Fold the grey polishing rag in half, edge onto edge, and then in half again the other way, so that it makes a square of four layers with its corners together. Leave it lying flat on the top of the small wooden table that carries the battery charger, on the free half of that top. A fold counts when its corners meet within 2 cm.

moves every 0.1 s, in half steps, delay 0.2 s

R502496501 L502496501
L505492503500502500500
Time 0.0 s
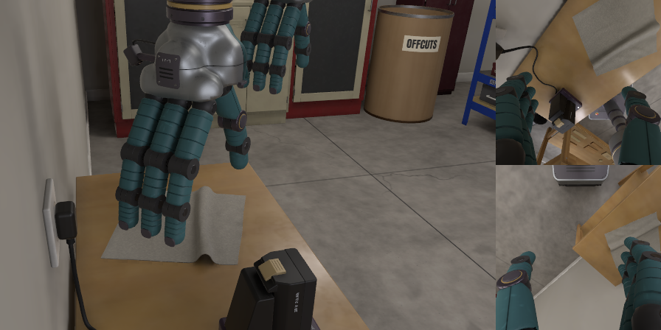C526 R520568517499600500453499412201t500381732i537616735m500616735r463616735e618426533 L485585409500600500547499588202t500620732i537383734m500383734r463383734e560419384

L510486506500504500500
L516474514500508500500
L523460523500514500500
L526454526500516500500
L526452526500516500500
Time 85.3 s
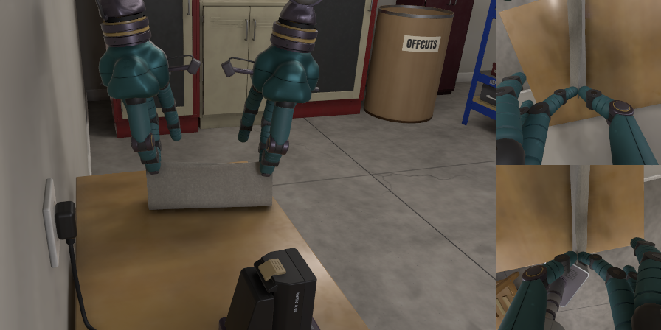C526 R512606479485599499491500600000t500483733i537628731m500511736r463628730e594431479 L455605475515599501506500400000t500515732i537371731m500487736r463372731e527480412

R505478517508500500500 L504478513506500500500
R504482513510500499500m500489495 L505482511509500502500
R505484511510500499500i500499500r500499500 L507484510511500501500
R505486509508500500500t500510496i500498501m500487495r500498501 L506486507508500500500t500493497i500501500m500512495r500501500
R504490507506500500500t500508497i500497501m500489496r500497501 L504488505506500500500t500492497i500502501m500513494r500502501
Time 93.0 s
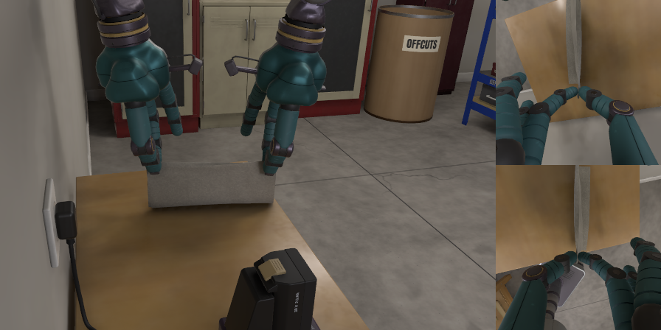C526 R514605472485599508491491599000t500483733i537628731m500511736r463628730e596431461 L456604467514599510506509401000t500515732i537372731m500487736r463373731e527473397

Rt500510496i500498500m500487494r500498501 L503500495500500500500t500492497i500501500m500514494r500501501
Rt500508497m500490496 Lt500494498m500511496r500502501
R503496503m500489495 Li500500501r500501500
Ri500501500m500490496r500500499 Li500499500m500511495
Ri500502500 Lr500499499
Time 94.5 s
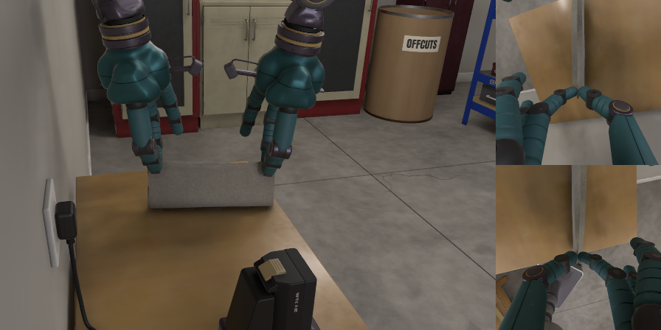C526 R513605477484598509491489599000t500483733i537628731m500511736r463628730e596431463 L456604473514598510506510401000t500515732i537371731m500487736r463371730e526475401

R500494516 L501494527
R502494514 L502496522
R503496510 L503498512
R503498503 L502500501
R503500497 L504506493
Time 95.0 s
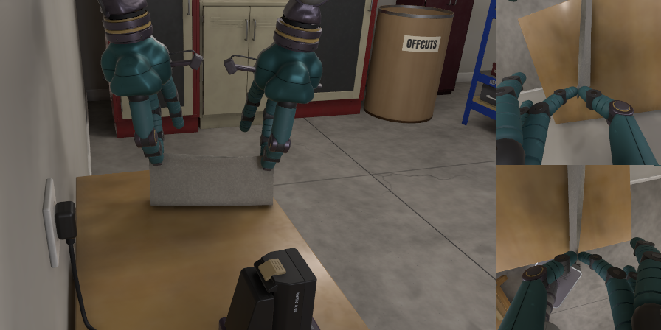C526 R513605482485598509491489599000t500483733i537628731m500511736r463628730e596431467 L456603481514598510505510401000t500515732i537371731m500487736r463371730e527477407

R504502493 L503510489
R504504491 L504512486
R504504491 L504510486
R504506486 L504512484
R505508482i500500499 L503512482
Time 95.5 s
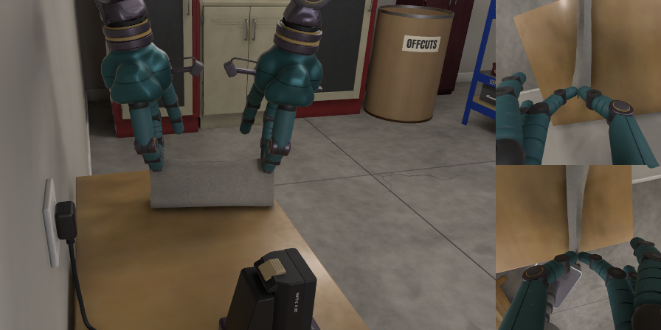C526 R513606480485598509491489599000t500483733i537628731m500511736r463628730e595431466 L456606478514598511506510401000t500515732i537371731m500487736r463371730e526478406

R504510476 L504514476
R503512472 L505512472
R504510476i500501500 L504510476
R505506482 L504506484
L504500493
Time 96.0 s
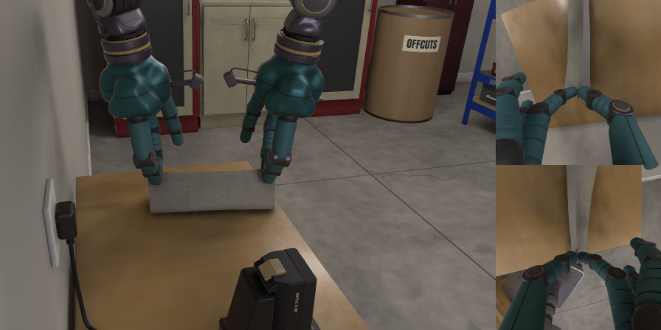C526 R514610474485598509491489599000t500483733i537628730m500511736r463628730e594433462 L456611472514598511506510401000t500515732i537371731m500487736r463372730e526478402

hold
hold
hold
hold
L502496499
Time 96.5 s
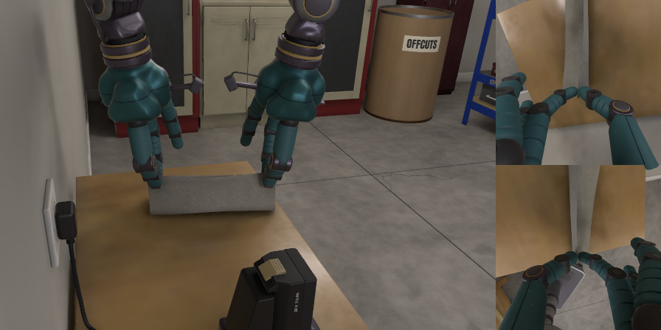C526 R514610473485598509491489599000t500483733i537629730m500511736r463628730e594434460 L456611471514598511506510401000t500515732i537371731m500487736r463372730e526478401

hold
hold
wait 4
R502492506 L504492505
R502484514 L504486513
R502476522 L502478522
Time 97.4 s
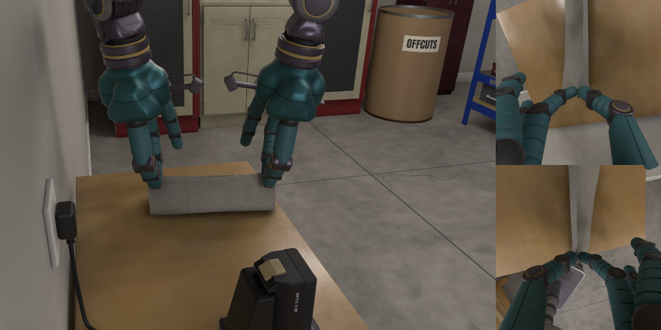C526 R514610473485598509491489599000t500483733i537629730m500511736r463628730e594434460 L456612471514598511506510401000t500515732i537371731m500487736r463372730e525478401

R502470529 L501474527
R502470531 L502474529
R502470531 L502474529
R501476527499500498500i500499500m500489495 L501478525
R502478522m500490496 L502482520
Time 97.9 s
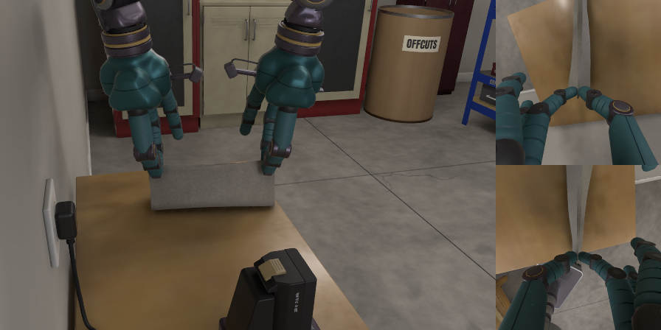C526 R513605478484598509491489599000t500483733i537629730m500511736r463628730e596431464 L456607476514598511506510401000t500515732i537371731m500487736r463372730e526478404

R503484518 L502486516
R502488514i500501500 L501488512
R502492506
R503494497 L504496499
R504496486 L504498491
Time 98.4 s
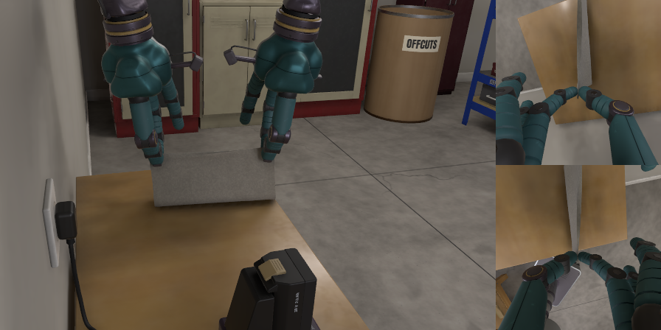C526 R513601484485598509491490599000t500483733i537628730m500511736r463628730e598428469 L456603481514598511506510401000t500515732i537371731m500487736r463372730e527477408

R506498478e496508493 L503498482
R505502472 L504500478
R505504472 L504502476t500493497i500501500m500512495r500501500
R504506470i500499500m500489496 L504502476t500494498m500511496
R505508472 L505504472
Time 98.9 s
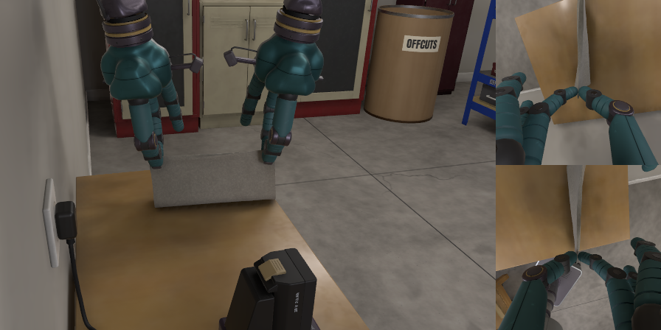C526 R513601479485598509491490599000t500483733i537629730m500511736r463628730e598429465 L456604477514598511506510401000t500515732i537371731m500487736r463372730e527476405

R506514471 L504512470r500499500e494516479
R505518474m500489495 L505518472i500499500m500511495
R504518478r500499501 L504516478
R504514484t500510496i500499501m500487495r500498501 L504512484
Rt500511496i500498501m500485494r500497501 L504504493
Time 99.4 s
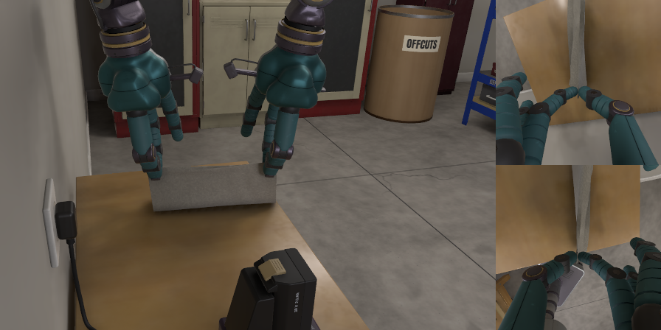C526 R514605472485598509491489599000t500483733i537628731m500511736r463628730e596431461 L456608471514598511506510401000t500515732i537372731m500487736r463371730e526476400

Rt500512495m500484493r500497501
R504496501t500511496i500497501m500485494
Rt500508497m500490496
Ri500501500r500501500
Ri500503499r500502499 L502496499
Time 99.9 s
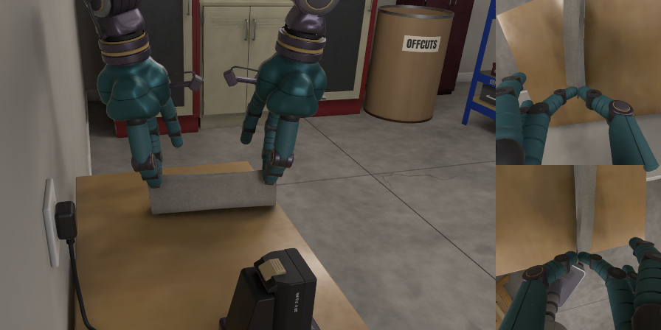C526 R514607470485598509491490599000t500483733i537625732m500511736r463625732e595432459 L457610468514598511506510401000t500515732i537371731m500487736r463372731e526477398

Rr500502499
Rr500502499 L502496499
Ri500501499
hold
Ri500501499
hold
R503500497 L503498497
R502506493502500501500 L502504493502500501500
R504516486504500501500 L503514487504500501500
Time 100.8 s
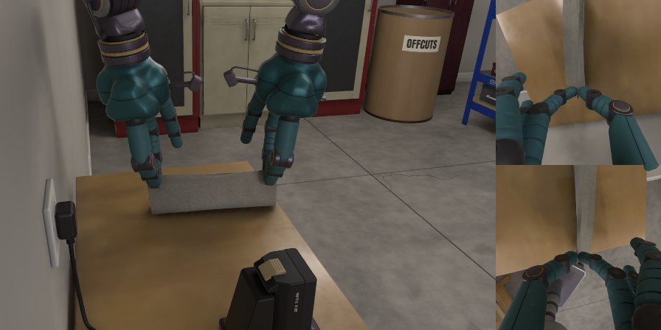C526 R514607470485598509491490599000t500483733i537628730m500511736r463628731e595432459 L456610468514598511506510401000t500515732i537371731m500487736r463372731e526477398

R504528478504500501500m500489495 L504522478506500500500
R505536472506500500500t500509496i500498501m500487495r500499501 L505528472506500500500
R505536467t500510496m500485494r500498501 L504528470t500493497i500501500m500512495r500501500
R506532469505500503500t500512495i500497502m500484493r500497501 L504524470504500501500m500511495
R505528474m500482492 L506518476
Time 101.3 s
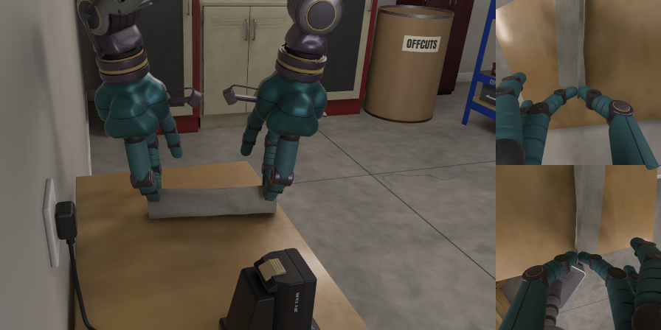C526 R514615464486598512491486599000t500483733i537627730m500511736r463628731e593438451 L457616463514598514505514401000t500515732i537371731m500487736r463372731e525479393

R506524476t500514494m500481491 L504516478m500512495
R504520476 L504512484t500492497i500501500m500514494r500501501
R503516482i500499500 L503508487t500494498m500512496
R503510489t500512495m500483493r500499501 L504504491
R504504493t500513495m500481492 L503502495i500499500r500499499
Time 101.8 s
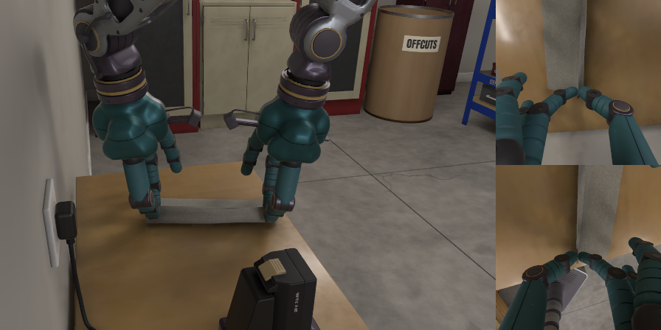C526 R515622457485598514491484598000t500483733i537625732m500511735r463625732e592444442 L457622457514598516505515401000t500515732i537373731m500487736r463373731e525481388

Rt500510496m500486494 L504498499m500511495
Rt500508497m500490496 Li500499500
Ri500502499r500502499
Ri500503499r500503498 L502496499
R504492505i500503499 L501492504
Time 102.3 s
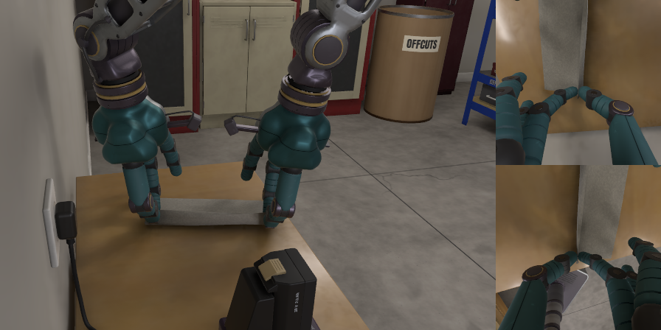C526 R515624456484598514491484598000t500483733i537624732m500511736r463624733e592446440 L457623456514598516505515401000t500515732i537372731m500487736r463372730e525481387

R503484510r500503499 L503484510i500499500
R502472520498500501500i500501499 L502472522498500501500
R502458529 L501460533
R500450537498500499500m500488496r500499500 L501454539496500501500t500493497i500501500m500512495
R501448539498500499500t500509496i500499501m500487494r500498501 L501454539
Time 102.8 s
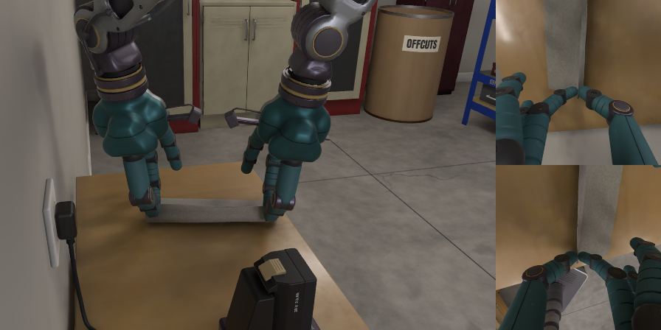C526 R515620459484598514491485598000t500483733i537627731m500511736r463628731e592444443 L457619459514598516505515401000t500515732i537371731m500487736r463372730e525480388

R501450541498500499500t500510496i500498501m500485494r500498501 L501458539498500499500
R501452541498500499500t500511495m500484493r500498501 L501462539498500499500t500492497i500501500m500514494r500502501
R499454542498500499500t500513495i500498501m500482492r500498501 L499466540t500491496i500502501m500516493
R500458544498500499500t500514494m500481491 L499466542498500501500t500492497i500503501m500514494r500503502
R502462545498502499500i500499501 L501466541496500501500t500491496m500516493
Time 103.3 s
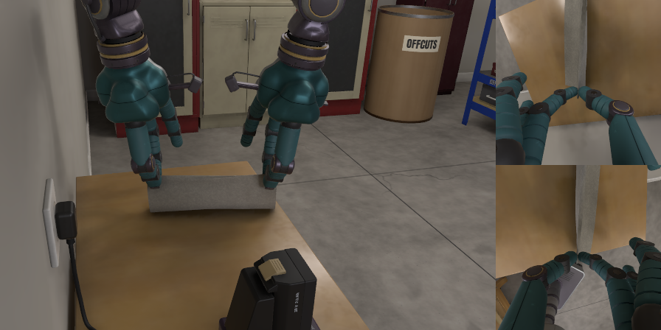C526 R514606470484598511491488599000t500483733i537626731m500511735r463626732e596432456 L456608470514598513505513401000t500515732i537373731m500487736r463373731e526476398

R502466543r500499500 L502470543t500492497m500514494r500502501
R501470539498500499500t500512495m500483493 L501474539498500501500t500491496m500516493
R500476531t500509496i500498501m500488495r500499500 L500478531t500490496m500517493
R503482524t500508497i500499500m500489496 L501484525t500489496m500519492
R504486513t500509496m500487495 L502488514t500488495m500520491
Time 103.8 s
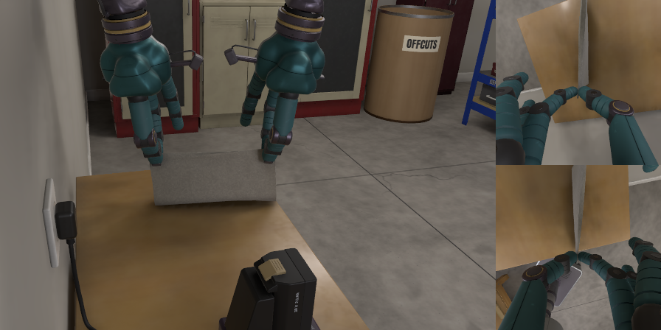C526 R513599480485598509491490599000t500483733i537625732m500511735r463624732e598427465 L456602480514598511506510401000t500515732i537376732m500487736r463376732e527476406

R504492507t500508497i500502499m500490496r500502499 L502490508t500491496i500501500m500515493
R503496503m500489496 Lt500492497m500514494
Ri500502499r500502499 Lt500494497i500499500m500511495
R502496501 Lt500493497m500513495r500499499
Ri500502499r500502499 Li500498500m500512495r500498499
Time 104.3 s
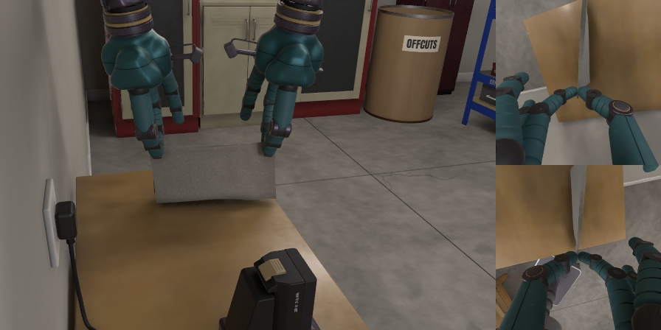C526 R513597483485598509491490599000t500483733i537625732m500511736r463625732e599426468 L456600483514598511505510401000t500515732i537377732m500487736r463376732e527476409

Lt500494498i500498499r500497499
Ri500502499r500502499 Li500498499r500497499
Li500498499
hold
Rr500501500 Lr500499499
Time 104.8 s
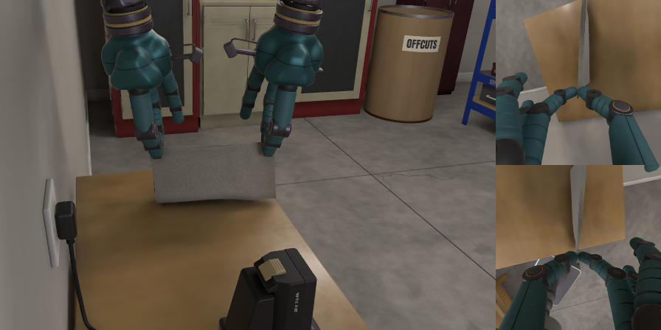C526 R513597483485598509491490599000t500483733i537627731m500511736r463627731e599426468 L456600483514598511505511401000t500515732i537373731m500487736r463373731e527476409

hold
R504498501 L502498501
R504502501i500501500 L503502503
R503508503i500500501 L503506503
R504510505t500509496i500498501m500487494r500498501 L503510503
R504510501t500511496i500497501m500485494r500497501 L502510499
R504506493t500512495i500497501m500484493 L505506495
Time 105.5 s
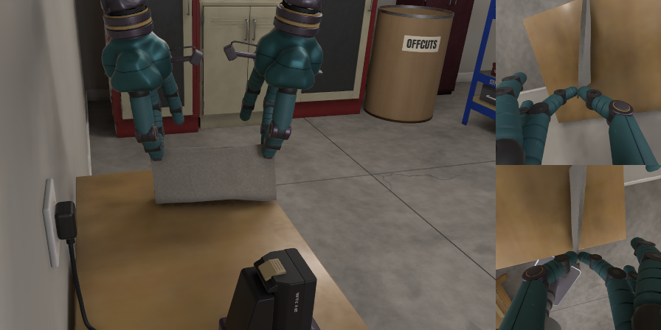C526 R513599483485598509491490599000t500483733i537629731m500511736r463628730e599427468 L455602483514598511505511401000t500515732i537373731m500487736r463372730e527477409

R504504484t500513495m500482492r500498501 L504502484t500493497
R506504476t500514494m500481491 L505502474r500501501
R506506471t500512495i500499501m500483493r500499501 L506504469t500492497i500501501m500514494r500502501e495510481
R505508472t500513495m500482492 L503504468t500493497i500502501m500512495e494512479
R505512474t500510496i500498501m500486494 L504508470t500492497m500514494r500502501e495512483
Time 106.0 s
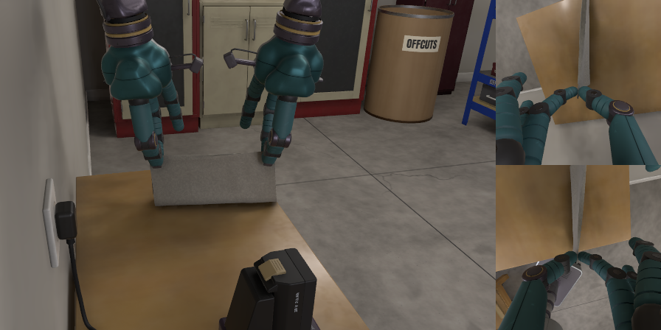C526 R513602479485598509491490599000t500483733i537625732m500511735r463625732e597429466 L456605479514598511505510401000t500515732i537372731m500487736r463372730e526477407

R505518474t500509496m500488495r500499500 L504516470t500491497i500502501m500516494r500502501e494516485
R506518476t500510496i500499500m500486494 L506520476t500492497i500502500m500514494e493522490
R503514481t500511496m500485494 L503516481t500491496m500515493
R503508489t500512495i500501499m500483493 L503508487t500490496m500517493
Rt500513495m500482492r500501500 Lt500491496m500515493
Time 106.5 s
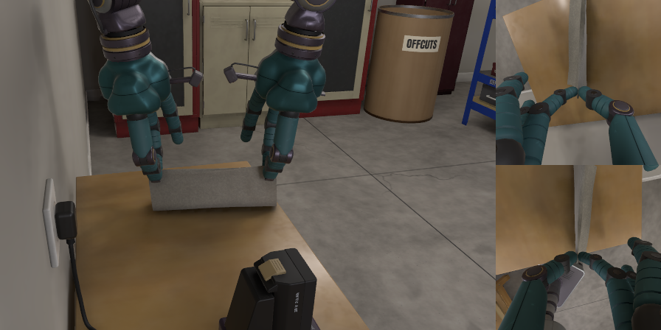C526 R514607472485598509491489599000t500483733i537623733m500511735r463623732e596432460 L456609472514598511505511401000t500515732i537376732m500487736r463375732e526477400

Rt500514494m500481491 L504496501498500501500t500492497m500514494r500501501
Rt500512495m500483493 Lt500494498i500499500m500511496r500499500
Rt500508497i500499501m500489496r500499500 Li500497499r500498499
Ri500501500m500490496r500501499 Li500497499
Ri500503499r500502499 Lr500498499
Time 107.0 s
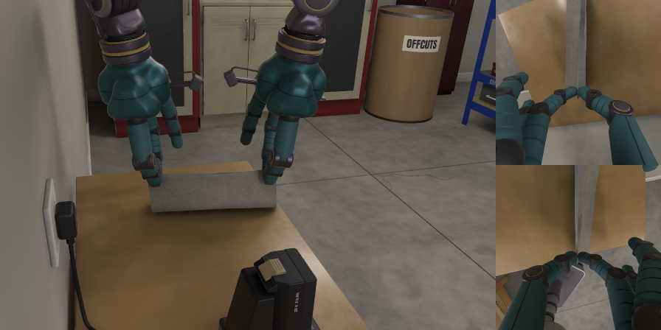C526 R514608471485598509491490599000t500483733i537624732m500511735r463625732e595433459 L456610470514598511506510401000t500515732i537375732m500487736r463375732e526478400

R503500497r500503499 L503498497i500498499r500498499
R504506493502500501500i500503499r500503499 L502504493502500499500
R504518484504500501500i500502499 L503514487504500501500
R504528476506500500500m500489496 L504522478506500500500t500493497m500512495
R505534472t500509496i500499500m500487494r500499500 L505526472506500500500i500501501r500501500
R504534470504500501500t500511496i500498501m500485494r500498501 L504526470504500501500
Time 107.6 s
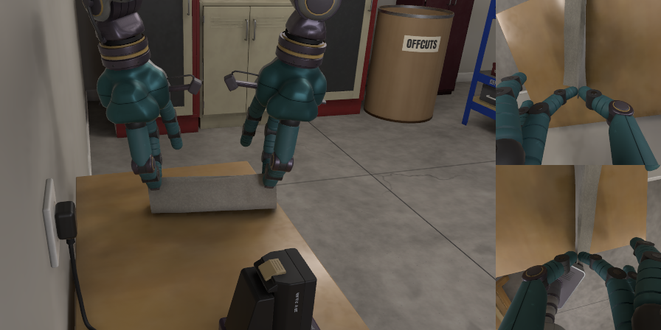C526 R514610469485598510491489599000t500483733i537628731m500511736r463628731e595434456 L456612469514598512505511401000t500515732i537372730m500487736r463372731e525479398

R505530472505500503500t500512495i500498501m500484493r500498501 L505524474504500501500
R506528471t500513495i500498501m500482492r500498501 L506520476
R505524474t500514494m500481491 L504514478
R504520478 L503510482i500499499r500499500
R504516484i500499500e488520495 L504508486
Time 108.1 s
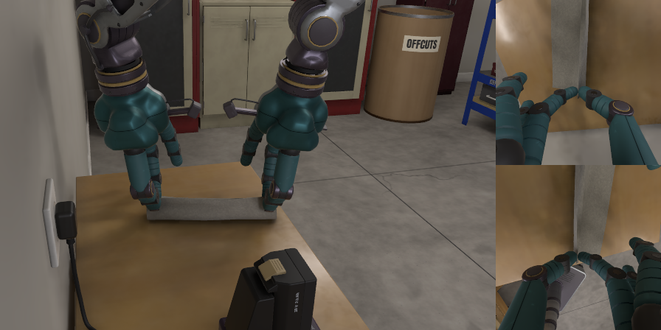C526 R515620461485598514491484598000t500483733i537626732m500511735r463625732e592444443 L457620461514598516505515401000t500515732i537373731m500487736r463373731e524481390

R503510489e490516501 L504504491
R503504495e492512502 L503500495
R504498499t500510496i500499500m500486494r500499500e493508504
Rt500508497i500500501m500490496
Ri500502499r500501499
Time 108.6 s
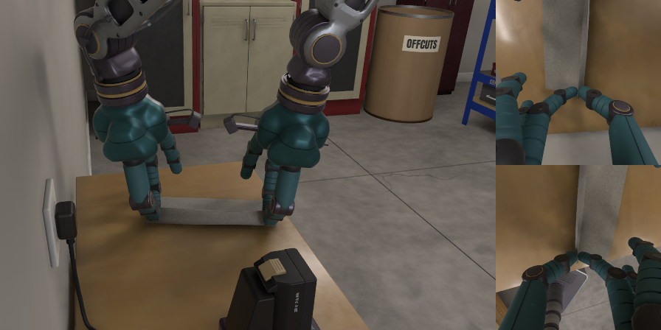C526 R514624457484598514491484598000t500483733i537624732m500511735r463625732e591446442 L457623458514598516505515401000t500515732i537372730m500487736r463372731e524482388

Ri500503499r500503499
Rr500503499 Lr500499500
Ri500502499r500503499
hold
Ri500501499
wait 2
Rt500507497i500502499m500490496r500501499 Lt500494498i500498500m500511496r500500499
Rt500500498i500512494m500499498r500511494 Lt500502499i500489494m500502497r500490494
